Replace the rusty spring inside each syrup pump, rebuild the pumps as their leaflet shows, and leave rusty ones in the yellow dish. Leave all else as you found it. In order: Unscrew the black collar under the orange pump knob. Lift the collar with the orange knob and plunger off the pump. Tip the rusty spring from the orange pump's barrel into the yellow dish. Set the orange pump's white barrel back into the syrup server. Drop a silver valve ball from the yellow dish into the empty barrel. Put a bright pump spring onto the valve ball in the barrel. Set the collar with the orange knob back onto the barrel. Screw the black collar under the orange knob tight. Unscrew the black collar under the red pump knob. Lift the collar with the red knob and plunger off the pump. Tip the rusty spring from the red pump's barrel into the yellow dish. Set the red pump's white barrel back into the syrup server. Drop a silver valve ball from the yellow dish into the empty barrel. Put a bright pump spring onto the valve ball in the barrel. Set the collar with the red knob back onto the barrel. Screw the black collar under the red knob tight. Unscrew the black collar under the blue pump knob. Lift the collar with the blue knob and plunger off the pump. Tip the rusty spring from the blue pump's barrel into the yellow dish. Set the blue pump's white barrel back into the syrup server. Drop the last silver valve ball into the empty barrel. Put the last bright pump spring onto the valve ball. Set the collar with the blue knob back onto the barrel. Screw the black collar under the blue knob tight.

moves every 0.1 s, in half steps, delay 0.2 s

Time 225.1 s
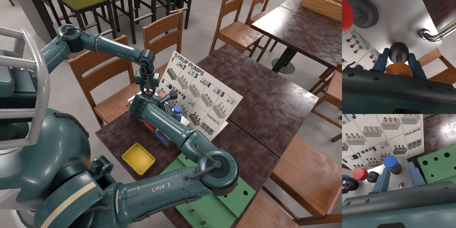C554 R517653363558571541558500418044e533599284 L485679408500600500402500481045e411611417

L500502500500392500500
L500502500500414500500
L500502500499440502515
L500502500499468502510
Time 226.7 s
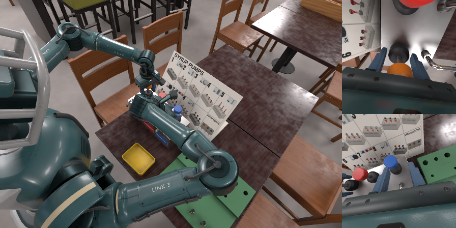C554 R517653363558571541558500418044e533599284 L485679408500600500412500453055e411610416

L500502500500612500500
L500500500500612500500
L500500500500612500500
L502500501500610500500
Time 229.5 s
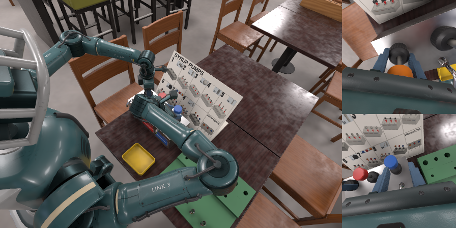C554 R517653363558571541558500418044e533599284 L485679408500600499519499402044e410618417

hold
L500500500500458500500
L499500497500416500500
L499500497500396500500
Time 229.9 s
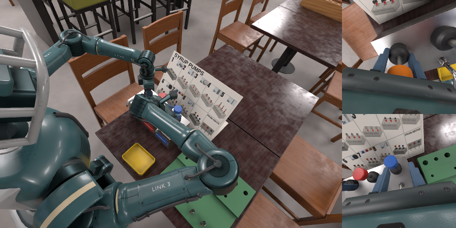C554 R517653363558571541558500418044e534599284 L485679408500600500530499405044e410617417

L501500498499392502500
L500500500499388502500e504490497
L500498500500388500500
L500500500500388500500
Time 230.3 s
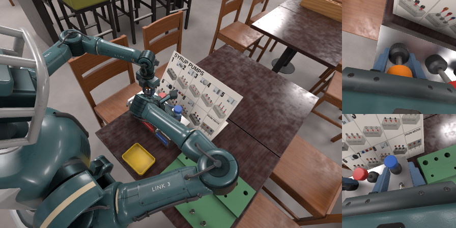C554 R517653363558571541558500418044e533599284 L484679408501600500593499463044e411616417

L500500500500388500500
L500500500500388500500
L500500500500388500500
L501500498500388500500
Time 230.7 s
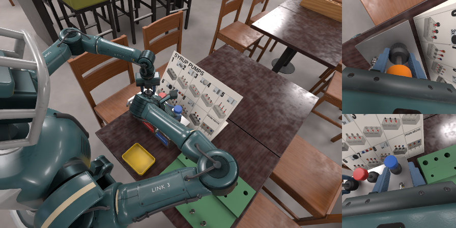C554 R517653363558570541558500418044e533599284 L484679407500600500590499543044e411615417

L501500498500388500500
L500500500500388500500e498488499
L500500500500388500500
L500500500500388500500
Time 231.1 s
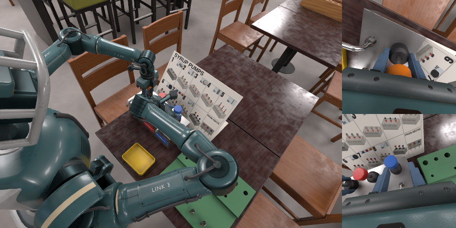C554 R517653363558571541558500418044e533599284 L484679407500600501539499592044e411614417

L502500501500386500500
L502500501500388500500
L502500501501388498500
L502500501500388500500
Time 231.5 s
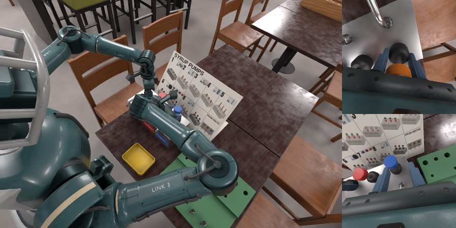C554 R517653363558571541558500418044e533599284 L485679407499600500459499591044e411613417

L500500500500388500500
L502500501501388498500
L502500501500388500500e504488497
L502500501500388500500
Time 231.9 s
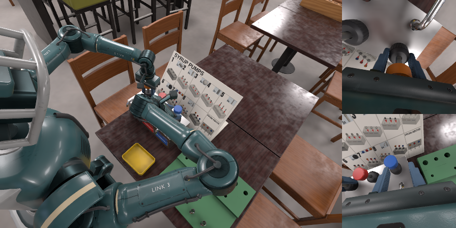C554 R517653363558571541558500418044e533599284 L485679407499600500405499532044e411612417

L502500501500388500500
L500500500500388500500
L500500500500392500500
L500500500500414500500
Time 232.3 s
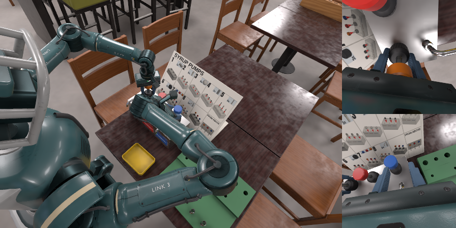C554 R517653363558571541558500418044e533599284 L485679408500600499412499452044e411610416

L500500500500438500514
L500500500500466500511
hold
hold
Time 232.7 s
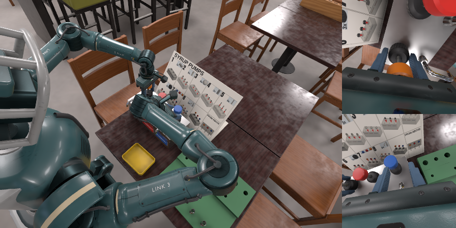C554 R517653363558571541558500418044e533599284 L485679408500600499445499417055e411610416

L500500500500508500500
L500500500500542500500
L500500500500580500500
L500500500500602500500e500502500
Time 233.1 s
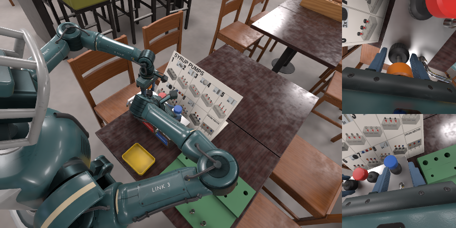C554 R517653363558571541558500418044e533599284 L485679408500600499435499424055e411610416

L499500502502608501500
L500500500502610501500
L500502500500612500500
L500502500500614500500
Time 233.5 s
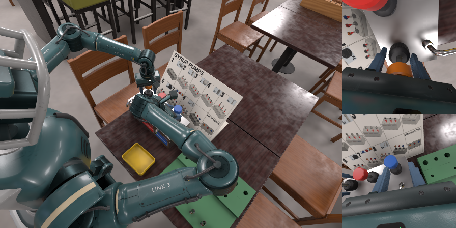C554 R517653363558571541558500418044e533599284 L485679407499600500400499502055e411611416

L500500500500612500500
L498500499500612500500
L500500500500612500500
L500502500500612500500
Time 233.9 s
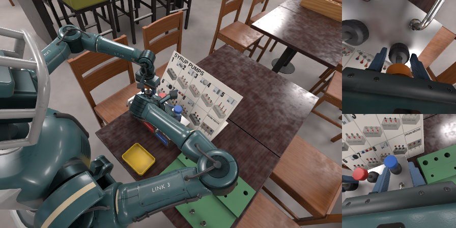C554 R517653363558571541558500418044e533599284 L485679407500600501434499575055e411613417

L500500500500612500500e500500500
L499500502500612500500
L500500500500612500500
L500500500500612500500
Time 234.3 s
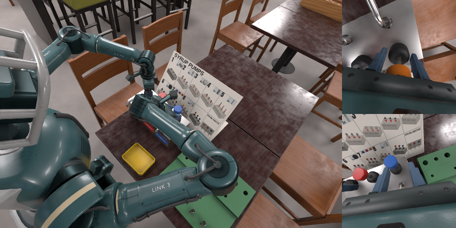C554 R517653363558571541558500418044e533599284 L484679407500600501510499600055e411614417

L500500500500612500500
L500500500500612500500
L501500498500612500500
L500500500500610500500
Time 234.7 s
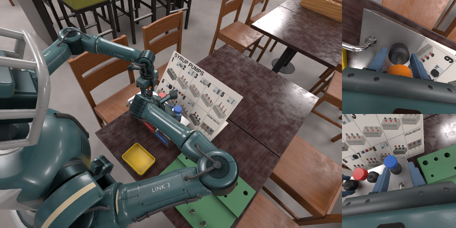C554 R517653363558571541558500418044e533599284 L484679407501600501580499560055e410615417

L500502500499612502500e505500498
L500502500500612500500
L500500500500612500500
L500500500500612500500
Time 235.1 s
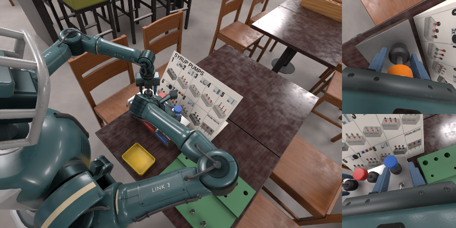C554 R517653363558571541558500418044e533599284 L484679407501600500598499482055e411616417

L502500501500612500500
L500502500500612500500
L500502500500606500500
L500500500500584500500
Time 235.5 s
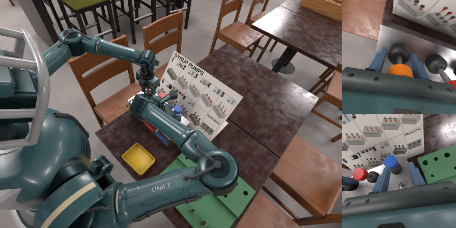C554 R517653363558571541558500418044e533599284 L484679408500600499562499422055e410617417

L500500500500558500479
L498500499500532500500
L497502501500512500500
hold
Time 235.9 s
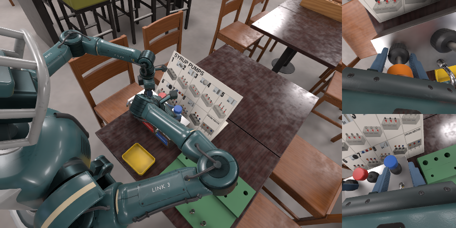C554 R517653363558571541558500418044e533599284 L484679408500600499521499402045e410618417

hold
L500500500500460500500
L500500500500418500500e505490498
L500500500500396500500
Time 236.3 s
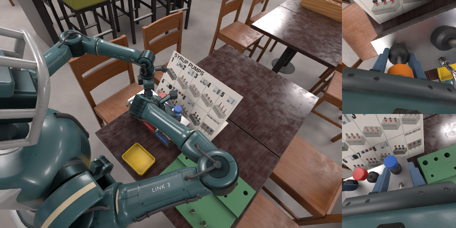C554 R517653363558571541558500418044e533599284 L484679408500600499538499408044e410618417

L500500500500390500500
L500500500500388500500
L500500500500388500500
L500500500500388500500
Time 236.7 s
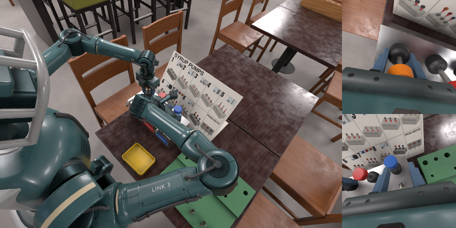C554 R517653363558571541558500418044e533599284 L484679408501600500593499463044e410617417

L500500500500388500500
L502500501500388500500e501490498
L502500501500388500500
L503500499500388500500
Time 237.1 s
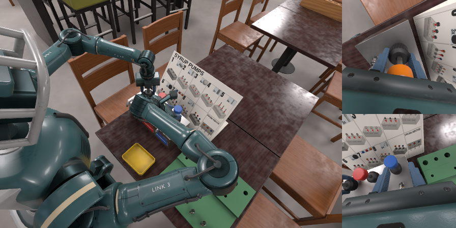C554 R517653363558571541558500418044e533599284 L484679407501600500594499534044e411616417

L501500498500388500500
L501500498500388500500
L501500498500388500500
L500500500500388500500
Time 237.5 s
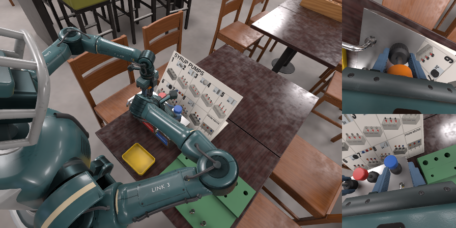C554 R517653363558571541558500418044e533599284 L485679407500600501530499596044e411615417

L500500500500388500500
L500498500500388500500e501488498
L500498500500388500500
L500498500500388500500
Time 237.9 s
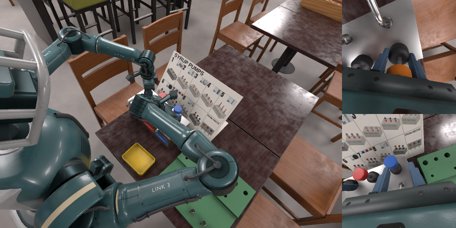C554 R517653363558571541558500418044e533599284 L485679407500600501459499591044e411613417

L500500500500388500500
L500500500500388500500
L500498500500388500500
L500498500500388500500
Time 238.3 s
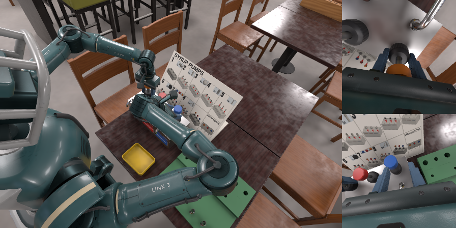C554 R517653363558571541558500418044e533599284 L485679407499600500402499522044e411612417

L500500500500388500500e504488497
L500500500500388500500
L500500500500392500500
L500500500500414500500
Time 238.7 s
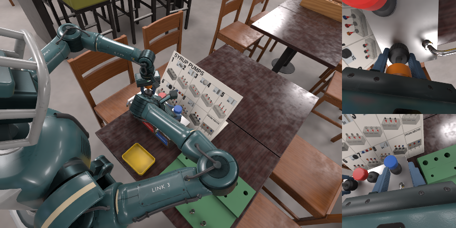C554 R517653363558571541558500418044e533599284 L485679408499600500417499444044e411610416

L500500500500440500514
L500500500500468500511
L500500500500488500500
hold
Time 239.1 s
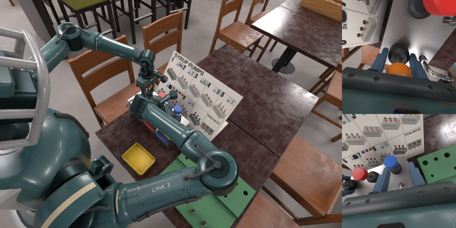C554 R517653363558571541558500418044e533599284 L485679408500600499444499417055e411609416

L500500500500506500500
L500500500500540500500
L500500500500576500500
L500500500500598500500
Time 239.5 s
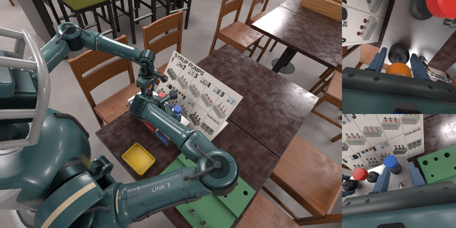C554 R517653363558571541558500418044e533599284 L485679408499600499435499424055e411610416

L500500500500606500500
L500502500500608500500
L500502500500608500500e500502500
L500502500500608500500
